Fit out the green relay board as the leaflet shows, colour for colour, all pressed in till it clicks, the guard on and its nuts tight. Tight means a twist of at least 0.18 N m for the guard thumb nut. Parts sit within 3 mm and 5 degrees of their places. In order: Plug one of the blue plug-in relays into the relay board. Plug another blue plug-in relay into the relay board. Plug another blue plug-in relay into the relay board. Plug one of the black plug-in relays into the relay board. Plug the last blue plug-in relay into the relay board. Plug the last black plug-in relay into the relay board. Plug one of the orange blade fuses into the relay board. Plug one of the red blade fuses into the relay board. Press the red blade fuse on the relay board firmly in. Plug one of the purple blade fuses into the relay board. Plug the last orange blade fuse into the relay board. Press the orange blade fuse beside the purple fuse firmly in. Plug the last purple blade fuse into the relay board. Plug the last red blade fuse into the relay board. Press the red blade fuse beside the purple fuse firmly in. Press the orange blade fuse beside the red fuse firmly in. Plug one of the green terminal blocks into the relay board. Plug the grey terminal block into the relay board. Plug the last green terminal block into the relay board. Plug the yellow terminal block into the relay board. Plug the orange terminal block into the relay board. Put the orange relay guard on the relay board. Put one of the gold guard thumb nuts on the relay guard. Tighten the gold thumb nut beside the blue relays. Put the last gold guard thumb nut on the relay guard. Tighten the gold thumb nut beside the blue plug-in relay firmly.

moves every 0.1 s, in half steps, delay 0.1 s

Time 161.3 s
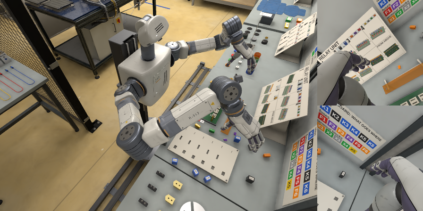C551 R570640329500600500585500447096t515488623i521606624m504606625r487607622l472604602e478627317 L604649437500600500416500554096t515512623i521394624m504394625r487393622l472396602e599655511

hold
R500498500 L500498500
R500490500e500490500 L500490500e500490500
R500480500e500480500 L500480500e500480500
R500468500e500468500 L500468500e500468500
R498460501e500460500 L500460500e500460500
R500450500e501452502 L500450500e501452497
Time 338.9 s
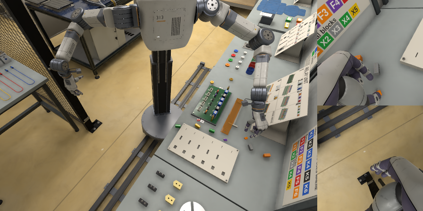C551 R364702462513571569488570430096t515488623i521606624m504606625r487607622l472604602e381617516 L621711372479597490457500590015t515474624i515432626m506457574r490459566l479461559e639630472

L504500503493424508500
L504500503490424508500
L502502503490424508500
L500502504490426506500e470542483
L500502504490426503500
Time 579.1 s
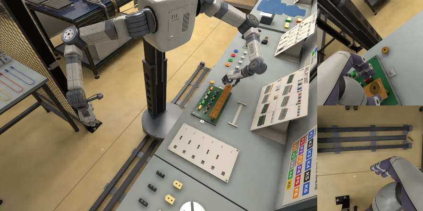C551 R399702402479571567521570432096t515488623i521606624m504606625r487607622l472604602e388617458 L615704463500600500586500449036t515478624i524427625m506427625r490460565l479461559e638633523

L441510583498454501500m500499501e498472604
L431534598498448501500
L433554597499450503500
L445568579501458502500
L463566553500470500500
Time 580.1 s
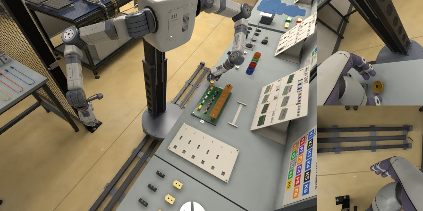C551 R399702402479571567521570432096t515488623i521606624m504606625r487607622l472604602e388617458 L596718489500600500600500496038t515480625i524427626m506426625r490460566l479461560e634628552

hold
hold
L500504500498500501500
L497510499
L497518499
L497524499
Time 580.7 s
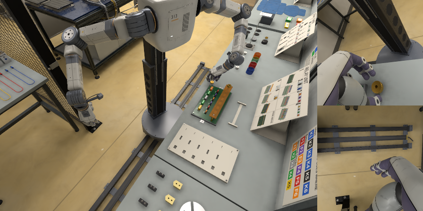C551 R399702402479571567521570432096t515488623i521606624m504606625r487607622l472604602e388617458 L596719489500600500600500496038t515480625i524427626m506426625r490460566l479461560e634629552

L500522500
L502516499
L502508499
hold
hold
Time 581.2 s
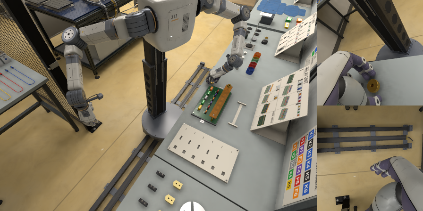C551 R399702402479571567521570432096t515488623i521606624m504606625r487607622l472604602e388617458 L596724489500600500600500496038t515480625i524427626m506426625r490460566l479461560e634631551

hold
Lt500493500i500507500m500512500
hold
L500496500t500493500i500507500m500506500
L500492500t500494499i500506499m500503499
L500480500t500497499i500502499
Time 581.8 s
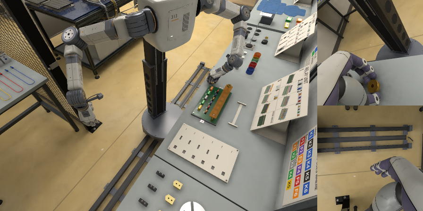C551 R399702402479571567521570432096t515488623i521606624m504606625r487607622l472604602e388617458 L596724489500600500600500496024t515474625i524434626m506437626r490460566l479461560e634631551

L498466501t500494499i500504499m500505499r500500499l500500499
L498462501t501488497i499506498m499507498r500500497l500500497
L498472501t501484495i499508498m499508497l501500497
L501484502r500500497
Lt501484496i499508498m500508497r500500497l501499497
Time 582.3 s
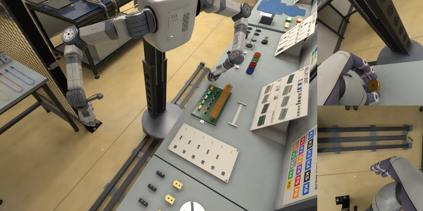C551 R399702402479571567521570432096t515488623i521606624m504606625r487607622l472604602e388617458 L596717489500600499600500496018t515471624i524437625m506438625r490460564l479461557e634628553

Lt501485496r500500497
Li498509498r500500497l500500498
Lr500500497l500500498
L499498498t501487496i499507498m500507497l500500498
L499492494500498500500t500488497r500499498l500499498
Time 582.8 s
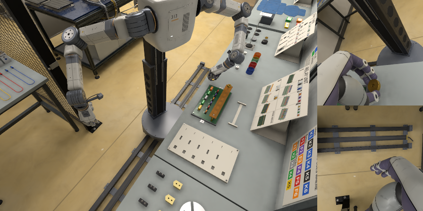C551 R399702402479571567521570432096t515488623i521606624m504606625r487607622l472604602e388617458 L596716489500600499600500496018t515471624i524437626m506438625r490460560l479460554e634627553

L497480486500492500500t500489497m500506498r500499498
L492458465500476500500i499506498l500499499
L488436442500460500500t500489497m500505498r499499499l500499499
L485434419500444500500i499505498
L480444403501434502500r500499499e509498479
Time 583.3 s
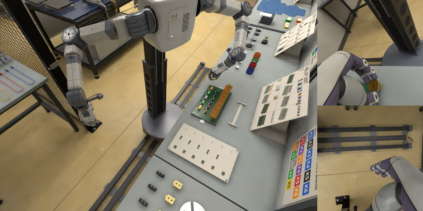C551 R399702402479571567521570432096t515488623i521606624m504606625r487607622l472604602e388617458 L594709483500600500599500510018t515471624i524437625m506438625r490459557l478459551e635625553

L477466394499428503500r500498499
L479484393498426501500t501487497i499506499m499506498
L478498395498426501500t501486496m499507497
L478500395498426501500i498507498
L478500395498426501500t501488497
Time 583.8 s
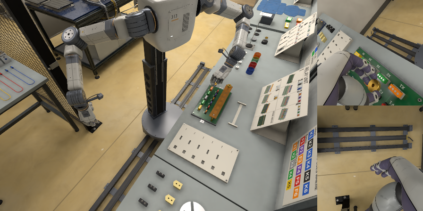C551 R399702402479571567521570432096t515488623i521606624m504606625r487607622l472604602e388617458 L590701458499600500576501565018t515471624i524437626m506438626r490457556l478458551e636630545

L478500391498424501500t501489497i499506498m500506498
L478500391497424499500
L478502391497424499500
L479500393499424498500t500488497
L476500392499424498500
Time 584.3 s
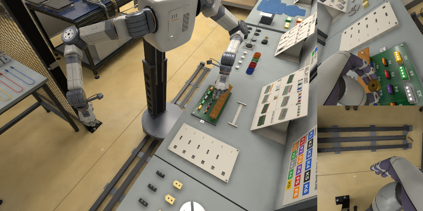C551 R399702402479571567521570432096t515488623i521606624m504606625r487607622l472604602e388617458 L584701432499600498524502597018t515471624i524437625m506439626r490457556l478458551e628649530

L477500394499426498500
L477500398499430498500t500489497
L483500416499440498500t500490497
L486502437499454498500
L493506463501472497500t500489497
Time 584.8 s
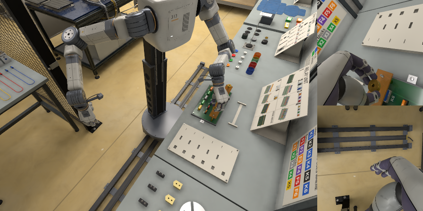C551 R399702402479571567521570432096t515488623i521606624m504606625r487607622l472604602e388617458 L579700407499600497466502594018t515471624i524437625m506439626r490457556l478458551e608666505

L496508481501486497500
L500510496t501487497m500506497
L499512498
hold
hold
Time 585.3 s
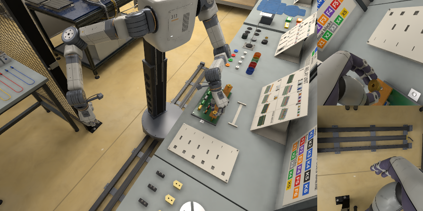C551 R399702402479571567521570432096t515488623i521606624m504606625r487607622l472604602e388617458 L578702402501600497453503588018t515471624i524437625m506439625r490457556l478458551e602669499

hold
L500502500502500503500
L500504500504500507500
L500508500
L500510500
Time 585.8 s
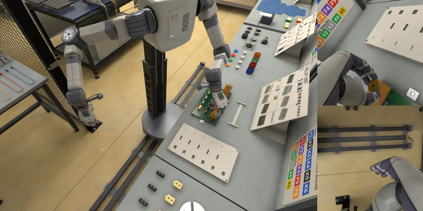C551 R399702402479571567521570432096t515488623i521606624m504606625r487607622l472604602e388617458 L578703402498600499453500588018t515471624i524437625m506439625r490457556l478458551e602669499

L500510500
L500510500
hold
hold
Lt500488497
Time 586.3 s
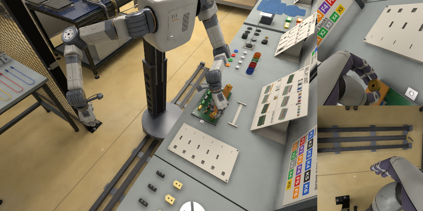C551 R399702402479571567521570432096t515488623i521606624m504606625r487607622l472604602e388617458 L578705402498600499453500588018t515471624i524437625m506439625r490457556l478458551e601669500

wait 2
L501500502500508500500
L500500500500522500500
L500500500500552500500e550472511
L500500500500580500500
L500500500500600500500
L500500500500608500500
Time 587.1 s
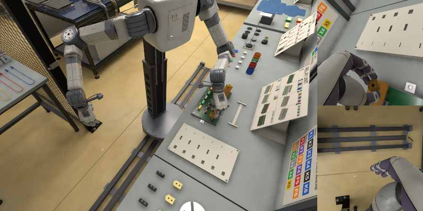C551 R399702402479571567521570432096t515488623i521606624m504606625r487607622l472604602e388617458 L578705402498600500483500599018t516471624i524437625m506439625r490457556l478458551e609664501

L500500500501606502500
L500500500501604502500
L500500500499604503500t499489497i498508498
L500500500498602501500
L500500500498604501500
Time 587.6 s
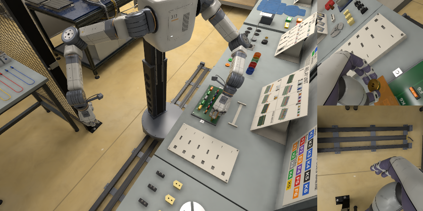C551 R399702402479571567521571432096t515488623i521606624m504606625r487607622l472604602e388617458 L578705401499600502566499575018t516470624i524437625m506438625r490457556l478458551e622649494

L500500500500610500500
L498502501501612502500e458466404
L498500501501614502500
L500500500500614500500e438456397
L500500500500614500500
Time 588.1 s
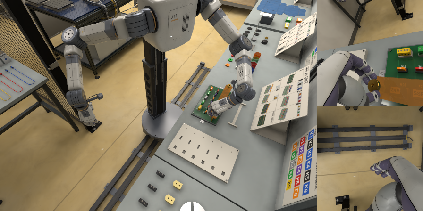C551 R399702402479571567521570432096t515488623i521606624m504606625r487607622l472604602e388617458 L578705401500600501600500494018t515471624i523437626m506438625r490457556l478458551e614642473

L500500500500612500500
L498500501500612500500
L500500500500610500500
L500500500500604500500t499489497i499506498e434474456
L500500500500580500500
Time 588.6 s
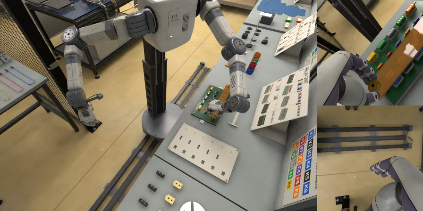C551 R399702402479571567521570432096t515488623i521606624m504606625r487607622l472604602e388617458 L577705401500600500553500415018t515471624i523437626m506439625r490457556l478458551e596634454

L500500500500552500500
L500500500500526500500
hold
Lt500487497i499507498
L500500500
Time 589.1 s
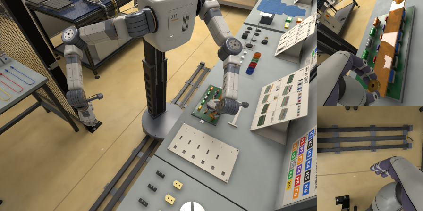C551 R399702402479571567521570432096t515488623i521606624m504606625r487607622l472604602e388617458 L577705401500600500514500401018t514471624i523437625m506439625r490457556l478458551e590631450

hold
L500500500500496500500t500491498i499505499m500505499
L500500500500476500500t500497500i500501500m500501500
L500502500500450500500t500501500i500499500m500499500
L500502500500416500500t500503500i500497500m500497500e545512528
L500504500500388500500t501505499i500495499m500494499
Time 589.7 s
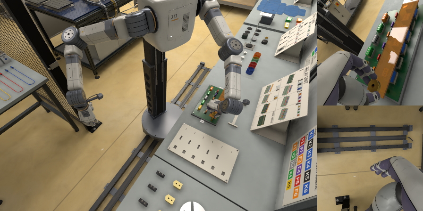C551 R399702402479571567522570432096t515488623i521606624m504606625r487607622l472604602e388617458 L577705401500600500535500406021t514473625i524436626m506437626r490457556l478458551e591632451

L503502501500372500500t501508499i500492499m500490499r500500503l500500503
L503500501498368501500t501505500i500494500m500493500r500501504l500501503e601540595
L501498502498370501500t500502500r500502507l501502506
L499500503499372503500r500501504l500501503
L499500503499376503500r500500503l500500503e570532612
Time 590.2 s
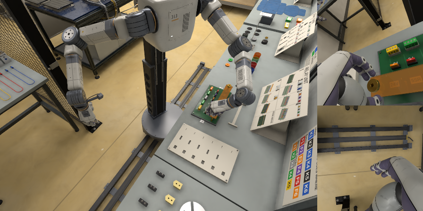C551 R399702402479571567521570432096t515488623i521606624m504606625r487607622l472604602e388617458 L578706401501600501599499486036t515479624i523428625m506428625r490459562l479460556e611639468

L500500500498380501500r500500502l500500502
L498498501497390502500
L498500501497398502500r500500502e524524576
L498500501498404501500r500501501l500501501
L498500501498406501500r500501501
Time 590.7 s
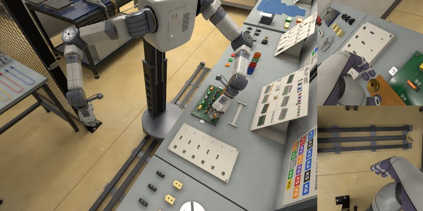C551 R399702402479571567521570432096t515488623i521606624m504606625r487607622l472604602e388617458 L578706402500600501569500572036t515479624i523428625m506428625r490459565l478460559e624646491

L497500499497406499500r500501501e474550540
L498500501499400498500
L497500499499386498500l501500500
L499500498499374498500
L499500498499370498500
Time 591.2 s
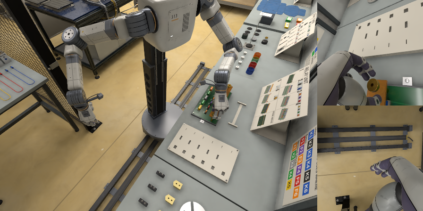C551 R399702402479571567521570432096t515488623i521606624m504606625r487607622l472604602e388617458 L577706402499600500489500599036t515479624i523428625m506428625r490460566l479461559e616658500

L500500500501368497500e384554452
L500500500501368497500
L498500501501382497500
L497500502503408496500
L497500502503438498500e446498457
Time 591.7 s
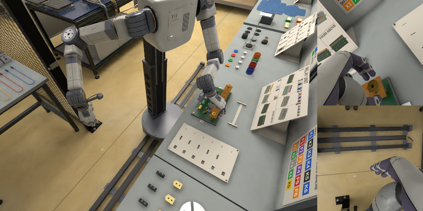C551 R399702402479571567521570432096t515488623i521606624m504606625r487607622l472604602e388617458 L577706401499600499408500540036t515479624i523428625m506428625r490460566l479461559e589671490

L498500501502470499500
hold
hold
hold
hold
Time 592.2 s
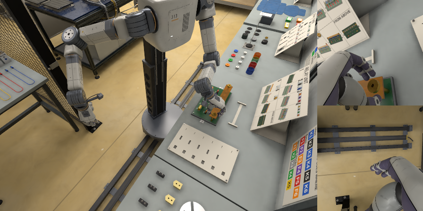C551 R399702402479571567521570432096t515488623i521606624m504606625r487607622l472604602e388617458 L577706402500600500402500521036t515479624i523428625m506428625r490460566l479461559e582671484

hold
Lt500490500i500511500m500511500
L499500498500504500500t500497500i500502500m500502500
L499500498500522500500t501491498i500504499m500504498r500500498l500500499
L499500498500546500500t500496500i500505500m500505500r499500500l500500501
L503500501500582500500t500498500i500504500m500504500r500500501l500500501
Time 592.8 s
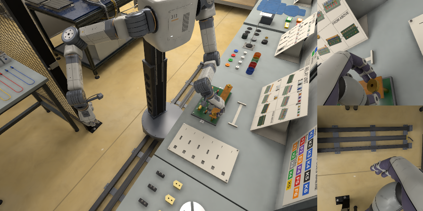C551 R399702402479571567521570432096t515488623i521606624m504606625r487607622l472604602e388617458 L577706401500600500404500527025t515473624i524433625m506433625r490460566l479461559e583671485

L503500501500610500500t500504501i500504500m500500501r500500501e603484562
L501500502500626500500t500496499i500501499m500501499r500500499l500500499
L501500502500630500500t500488497i499503499m500504498r500500497l500500497e619450553
L500500500499630503500t501483495i499507498m500507497l501500497
L500500500499628503500i499508498r500500497l501499497
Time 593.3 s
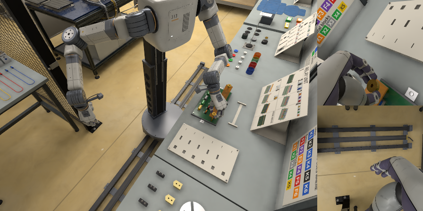C551 R399702402479571567521570432096t515488623i521606624m504606625r487607622l472604602e388617458 L577706402501600501459500591020t516471624i524437625m506436625r490460565l478461559e605666497

L502498499499616503500i499509497m500507497r500500497
L502498499499606503500r500500497l501499498
L501498497499598503500r500500497l500500498
L501498497499594503500m500507498l500500498
L501498497499592503500r500499497l500500498
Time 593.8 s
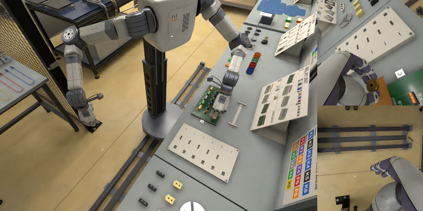C551 R399702402479571567521570432096t515488623i521606624m504606625r487607622l472604602e388617458 L577706402501600500552499585018t516470624i524438625m506437624r490460560l479460555e623648495

L502498499501598502500
L499500498501608502500t500485496r500499498l500499498
L499500498501618502500
L499500498501626502500
L499500498501628502500r500499499l500499499
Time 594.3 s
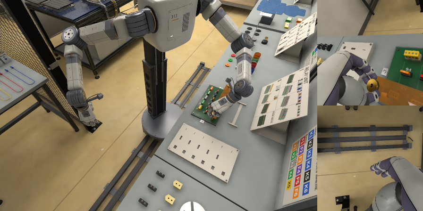C551 R399702402479571567521570432096t515488623i521606624m504606625r487607622l472604602e388617458 L578706401501600500599500515018t516470624i524438625m506437625r490459557l478459552e619642479

L499500498502630499500
L497500499502632499500
L497500499502632499500r499498499e399458414
L498498501502622499500
L500498500502596499500
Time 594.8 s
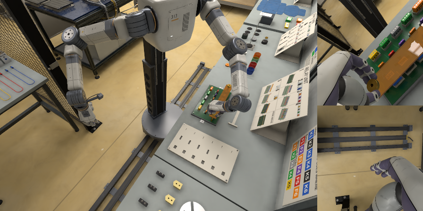C551 R399702402479571567521570432096t515488623i521606624m504606625r487607622l472604602e388617458 L577706401499600499559500419018t516470624i524438625m506438625r490458556l478458551e597634455

L500500500502564499500
L500500500502532499500
Lt499487496i499507498m500505498
Lt499490498i499505499m500504499
hold
